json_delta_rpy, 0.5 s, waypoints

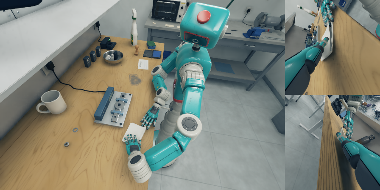R 180 256 951, 13 28 -95, 37 88 31, 20, tips 37 69 49, 18 95 64, 3 102 66, -12 95 65, -27 81 56. L 240 426 977, 21 -5 -98, -25 96 -10, 18, tips 37 -69 49, 19 -94 64, 2 -100 69, -12 -97 63, -26 -81 56. Camera 201 623 1550, 7 -68 -73, -98 -17 6

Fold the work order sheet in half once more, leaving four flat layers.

{"right": {"position": {"x": -0.4, "y": -1.0, "z": -2.2}, "rotation": {"roll": -0.8, "pitch": 0.3, "yaw": -0.1}, "grip": 0.08, "thumb": {"thumb_x": -0.2, "thumb_y": 0.2, "thumb_z": 0.6}, "index": {"index_x": -1.0, "index_y": -1.0, "index_z": 1.0}, "middle": {"middle_x": -0.2, "middle_y": -10.9, "middle_z": 11.2}, "ring": {"ring_x": 0.1, "ring_y": -1.3, "ring_z": 1.4}, "little": {"little_x": -0.1, "little_y": 0.0, "little_z": 0.0}}, "left": {"position": {"x": 4.4, "y": -35.0, "z": 2.9}, "rotation": {"roll": 4.9, "pitch": 1.6, "yaw": -6.1}, "thumb": {"thumb_x": -0.8, "thumb_y": -0.3, "thumb_z": 0.1}, "index": {"index_x": -1.7, "index_y": -1.1, "index_z": 0.6}, "middle": {"middle_x": 1.3, "middle_y": -1.5, "middle_z": -2.5}, "ring": {"ring_x": -0.1, "ring_y": -1.1, "ring_z": -0.6}, "little": {"little_x": 0.0, "little_y": 0.1, "little_z": 0.1}}}
